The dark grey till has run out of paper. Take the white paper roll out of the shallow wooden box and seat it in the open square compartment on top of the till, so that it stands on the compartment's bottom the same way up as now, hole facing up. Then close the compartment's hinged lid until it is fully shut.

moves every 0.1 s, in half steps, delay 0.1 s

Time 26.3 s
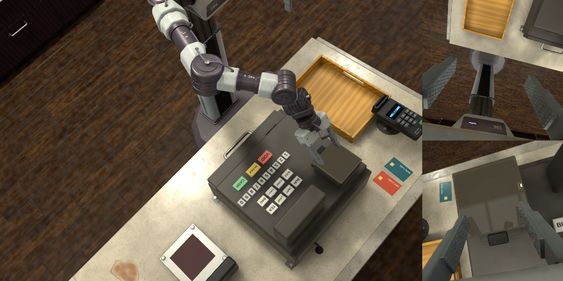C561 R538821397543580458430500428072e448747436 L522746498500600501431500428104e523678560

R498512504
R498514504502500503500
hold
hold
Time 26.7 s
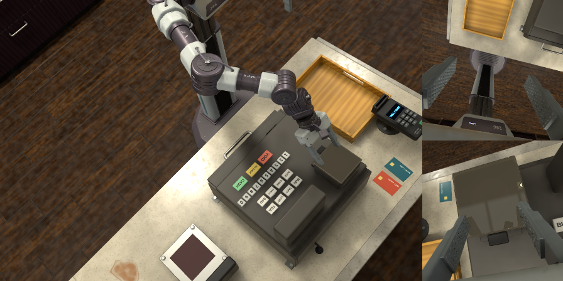C561 R538821397542581459430500428072e448747436 L521746498500600501431500428104e523678560

R493500507
R489482512
R485462517
R481448522500498500531
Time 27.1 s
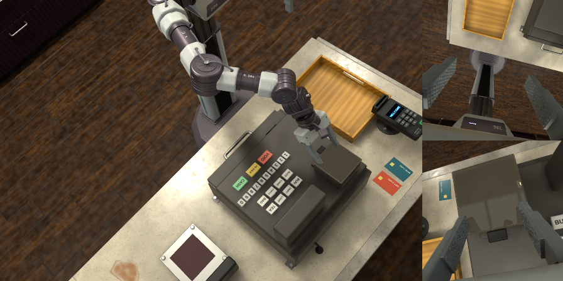C561 R537819398542581459430500428072e448746436 L522747498499600501431500428104e523679560

R475446527e478466496
R470446530500500500500
R469448533
R470454535
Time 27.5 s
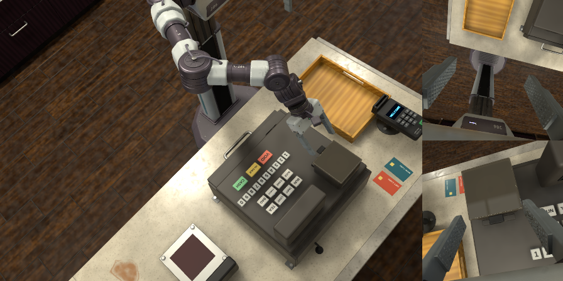C561 R531808403542581459431500428090e442739434 L521746498500600501431500428104e523678560

R466458535
R463460538
R462462540
R461468541
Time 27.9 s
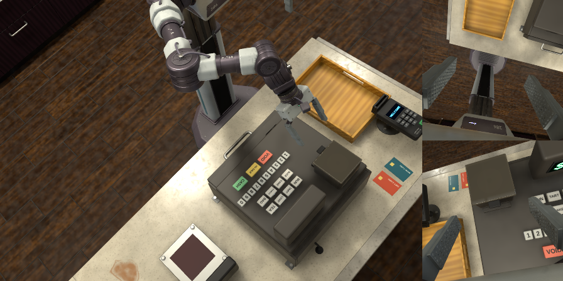C561 R524799410542581459431500428103e435734433 L522747498499600501431500428104e523679560

R467474537e481480501
R473480531e487482502
R485490520
hold
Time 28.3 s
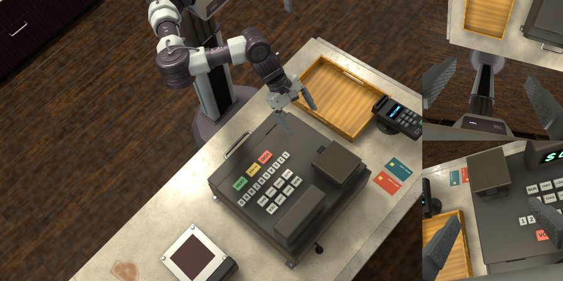C561 R516794416542581459431500428103e429729433 L521746498500600501431500428104e523679560

hold
hold
hold
hold
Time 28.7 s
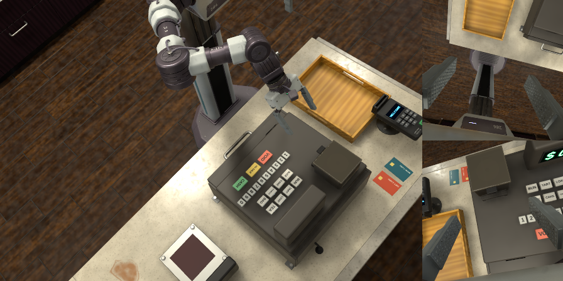C561 R517795416542581459431500428103e429729433 L522747498499600501431500428104e523679560

R501496504
R504496502
hold
R502498503
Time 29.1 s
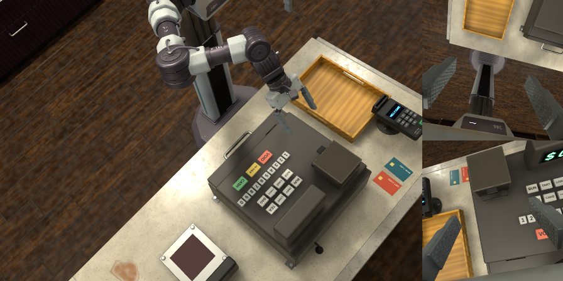C561 R517794416542581459431500428103e429729433 L521746498500600501431500428104e523679560

hold
hold
hold
hold
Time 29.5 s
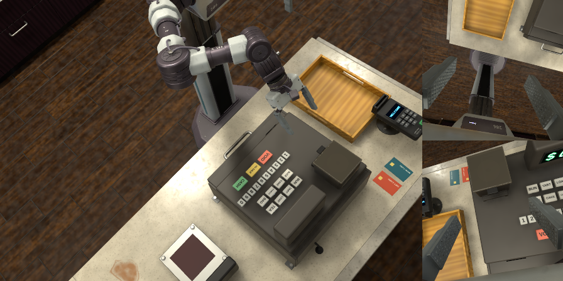C561 R517794416542581459431500428103e430729433 L522747498500600501431500428104e523679560

hold
hold
hold
hold
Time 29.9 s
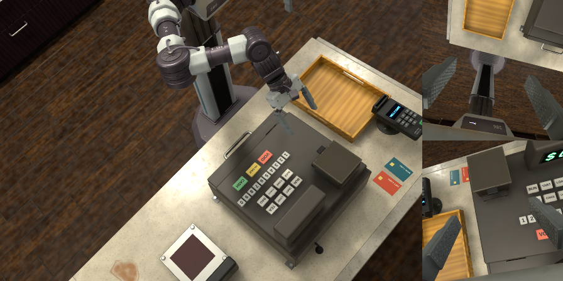C561 R517794416542581459431500428103e430729433 L522747498500600501431500428104e523679560

done
